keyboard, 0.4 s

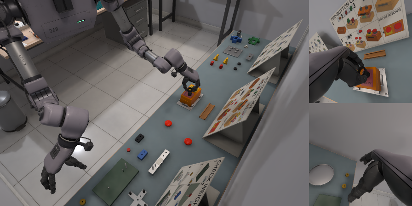R -311 681 298, 6 99 -10, -76 -2 -65, 96, tips 15 -12 123, 26 105 124, 5 106 125, -16 106 122, -40 102 103. L 183 804 858, 0 100 0, -99 0 13, 25, tips 15 -27 124, 22 -67 126, 5 -66 125, -12 -42 56, -28 -39 51. Base. Camera 1720, -2 73 68, 100 2 0

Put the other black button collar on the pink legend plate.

L> d1 f10 w1 x15
